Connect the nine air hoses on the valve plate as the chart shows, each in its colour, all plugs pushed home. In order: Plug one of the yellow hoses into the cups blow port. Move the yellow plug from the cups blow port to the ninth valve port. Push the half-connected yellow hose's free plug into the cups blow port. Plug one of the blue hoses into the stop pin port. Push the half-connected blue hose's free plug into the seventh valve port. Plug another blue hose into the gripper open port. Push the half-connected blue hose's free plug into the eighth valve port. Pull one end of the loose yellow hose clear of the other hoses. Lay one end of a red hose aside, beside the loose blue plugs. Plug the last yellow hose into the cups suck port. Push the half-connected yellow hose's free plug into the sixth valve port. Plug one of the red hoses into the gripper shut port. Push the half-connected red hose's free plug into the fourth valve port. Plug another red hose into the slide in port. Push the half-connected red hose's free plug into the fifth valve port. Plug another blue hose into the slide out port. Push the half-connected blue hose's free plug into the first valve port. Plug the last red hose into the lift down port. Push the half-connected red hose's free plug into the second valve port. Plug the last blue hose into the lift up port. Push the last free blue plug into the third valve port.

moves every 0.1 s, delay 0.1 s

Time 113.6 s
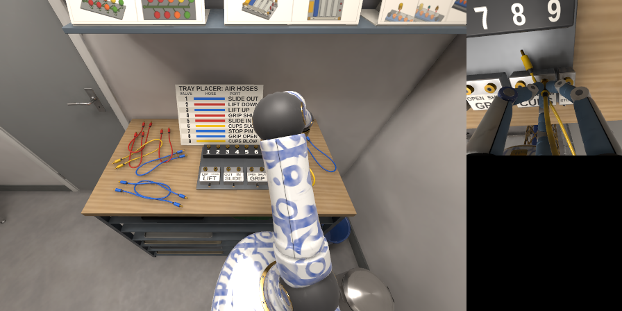C550 R559662376502600499583498444007t500491646i510506646m488507647e521554320 E500550

R500485501500500500500
R500478500
R499476500
R499484499t500513493i480491487m522489486
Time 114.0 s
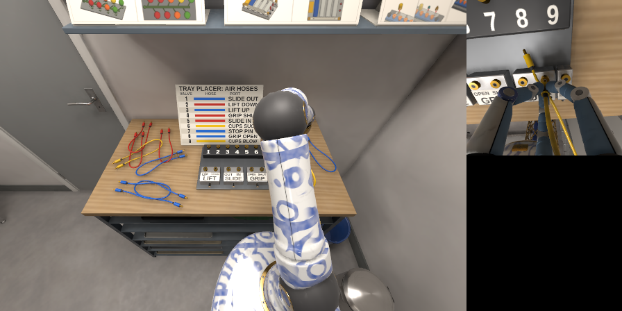C550 R559655377502600500583499444007t500491645i510506646m488507647e521551316 E500550

R500494499t500512493i481491488m521489487
hold
hold
hold
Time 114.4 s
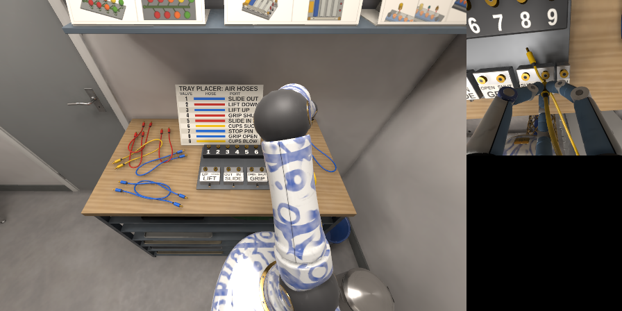C550 R559653377502600499583498444008t500491646i510506646m488507647e521550316 E500550

hold
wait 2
R502481500500495500500t500511494i482492489m520491489
R504462500500490500500i483493490m519492490
R503452499500488500500m519492489
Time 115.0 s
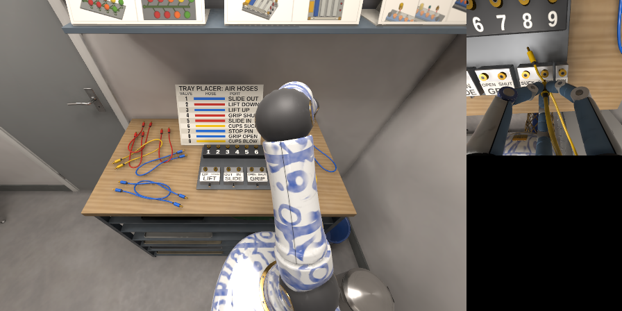C550 R560645377502600500586499450008t500491646i510506646m487507647e522547312 E500550

R502454501499487500500i481492489m521490487
R502459504499484500500t500513493i480491487m523489485
R503466506499480500500i479490487
R504474507500477500500m523489486
